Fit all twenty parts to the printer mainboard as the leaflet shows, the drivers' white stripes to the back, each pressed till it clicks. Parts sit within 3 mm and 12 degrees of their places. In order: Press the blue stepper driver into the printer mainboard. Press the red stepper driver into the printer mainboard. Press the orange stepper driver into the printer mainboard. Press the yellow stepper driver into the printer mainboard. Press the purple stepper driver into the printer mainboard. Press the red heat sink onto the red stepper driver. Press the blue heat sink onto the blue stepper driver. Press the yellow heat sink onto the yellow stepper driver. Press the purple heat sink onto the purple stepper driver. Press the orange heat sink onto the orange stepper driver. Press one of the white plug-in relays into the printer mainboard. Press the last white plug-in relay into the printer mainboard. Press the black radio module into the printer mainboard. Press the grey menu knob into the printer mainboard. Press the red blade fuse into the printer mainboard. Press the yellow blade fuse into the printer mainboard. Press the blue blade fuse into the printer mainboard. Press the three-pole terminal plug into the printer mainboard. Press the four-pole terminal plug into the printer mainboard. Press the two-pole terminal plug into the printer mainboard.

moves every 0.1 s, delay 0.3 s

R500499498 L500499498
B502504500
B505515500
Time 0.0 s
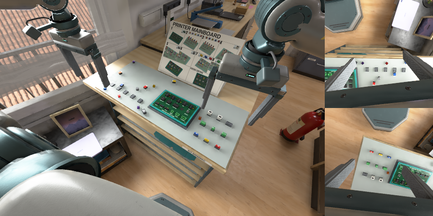C551 R554588317500600500410500544128e632543291 L439589358500600500410500544128e368514313

B511530500
R497500502 B515543500
B519551500
R497500502 B520554500
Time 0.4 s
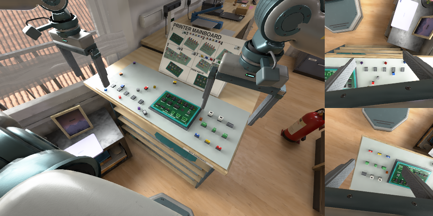C551 R554588317500600500410500544128e631543291 L438589359500600500410500544128e367514313

B519553500
B516546500
B512534500
B507519500
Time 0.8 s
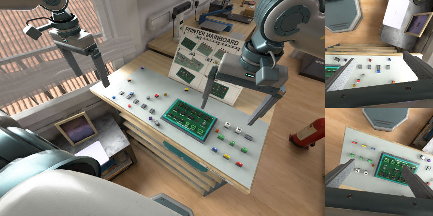C551 R554588317500600499410501544128e634543288 L439590358500600500410500544128e370514310

hold
hold
hold
hold
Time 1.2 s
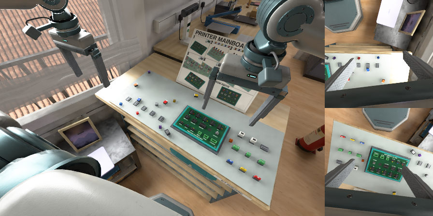C551 R555588316501600499410501544128e634543289 L440590357501600499410501544128e369513311

hold
hold
hold
hold
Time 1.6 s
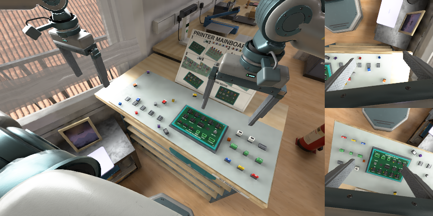C551 R554588317500600500410500544128e631543291 L439589358500600500410500544128e367514313

hold
hold
hold
R500496499500500500460e500493499
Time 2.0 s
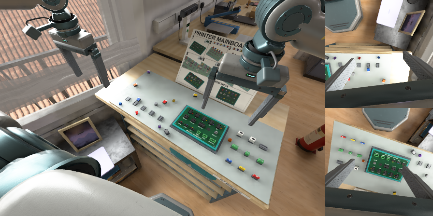C551 R554588317500600500410500544128e632543291 L439589358500600500410500544128e367514313

R502493498500501500460e503487496
R506489493500504500460e507475490
R513488487500510500460e516468480
R526490474501521500460e527466466
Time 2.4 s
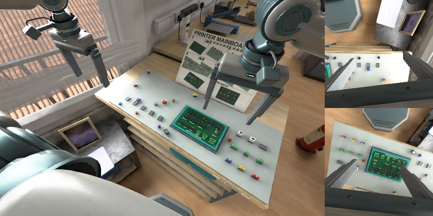C551 R554588317500600500410500544102e632543291 L439589358500600500410500544128e367514313

R539494462500532500464e538474453
R550497451500540500500e547485441
R556498446500545501500e548492432
R558499444500547500500e548496425
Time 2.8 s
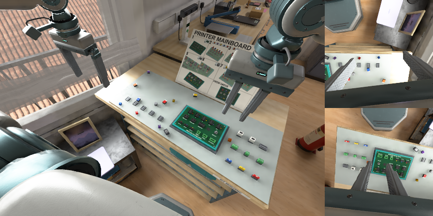C551 R559585312501600500417501556025e636534285 L439590358500600500410500544128e368514312

R558499443499549500500e546498418
R558499443499549500500e540500413
R558499442499549500500
R559500442499549500500
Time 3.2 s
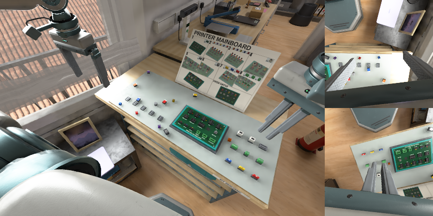C551 R577584296500600501454500589013e651529265 L439589358500600500410500544128e367514313

R559500442499548500500
R557500444499547500500
R553501448499544499500
R542505458499535499500
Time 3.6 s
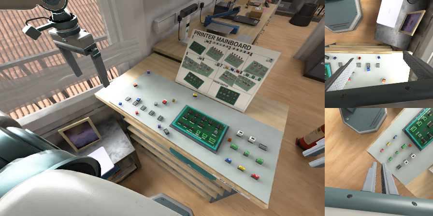C551 R595584278500600500506500600013e664530235 L439589358500600500410500544128e367514313

R530509470499525499500
R517510483499514499500
R508508492e499503486
R503505497
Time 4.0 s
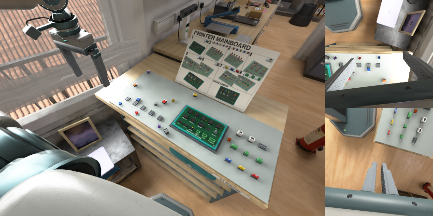C551 R611585263499600500550500586013e668537206 L439589359500600500410500544128e367514313

hold
hold
hold
hold
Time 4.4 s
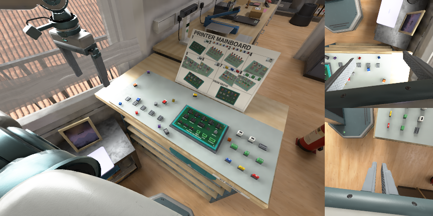C551 R614588260500600499558500582013e667539197 L439589359500600500410500544128e367514313

hold
hold
R499499499
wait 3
R500499498 L500500500501500500500
L500501503502501499500
L500504507503502498500e499502500
L500506512505503498500e497503499
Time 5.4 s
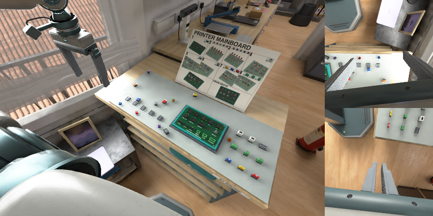C551 R614588260500600499558500582013e667539198 L439589359500600500410500544128e367514313

L499508516507504497500e497505498
L500509521509504496500e495509498
L500511524511506496500e494511497
L501512528513507495500e493512496
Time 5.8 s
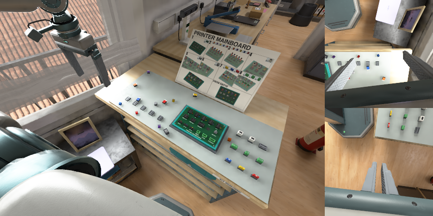C551 R614588260500600499558500582013e667539197 L439591361502600503411500546128e367515313

L502513531514509495500e493515497
L503513534516510495500e492518497
L505513536518512495500e493520498
L507513538519514496500
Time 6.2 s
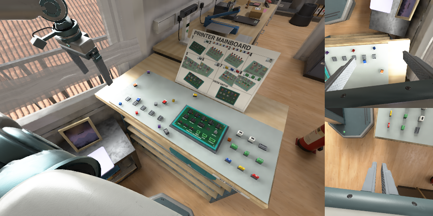C551 R614588260500600499558500582013e667539197 L439595370507599515415498552128e365518312

L510512539521516496500
L513511539522518496500
L517510537524520496500e493527499
L522508535526522497500e493530500
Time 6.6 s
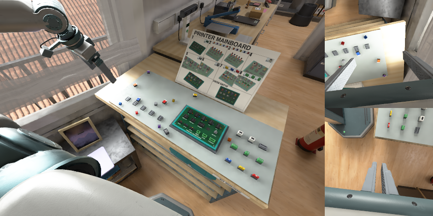C551 R614588260500600499558500582013e667539197 L441599382515594531422492562128e362524311

L527506531527525498500e495532502
L534504527529527499500e498532505
L541500522531530500500e499532506
L549494516533533501500e499532507
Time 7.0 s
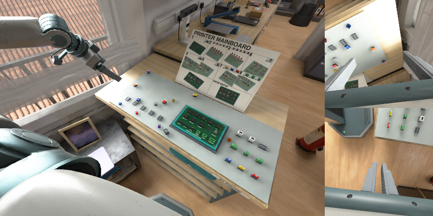C551 R614588260500600499558500582013e667539197 L446603394528582549437477574128e360532311

L556486510536536502500e502531510
L562478503540538503500e504529512
L566468496545540504500e506527513
L568460487549542505500
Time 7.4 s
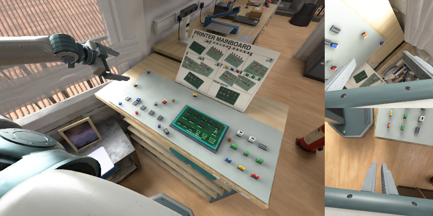C551 R614588260500600499558500582013e667539197 L459603402547564561464450579128e359542312

L568453478553543506500
L565450468557543507500
L561450458561542508500
L556455449564542508500
